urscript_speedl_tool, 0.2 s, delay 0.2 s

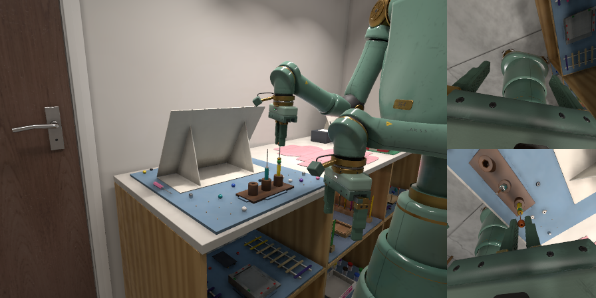R 189 172 847, -1 100 5, -26 -5 97, 14. L 272 294 546, 0 100 0, -10 0 100, 110. Base. Camera 1142, 0 23 97, 100 0 0

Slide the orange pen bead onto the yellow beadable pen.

speedl(in_tool([-0.001, -0.002, 0.015, 0.00, 0.00, 0.00]), a=5) # right
rq_move(229) # right
speedl(in_tool([0.000, 0.000, 0.000, 0.00, 0.00, 0.00]), a=5) # left
rq_move(0) # left
set_base([0.000, 0.000, 0.00])
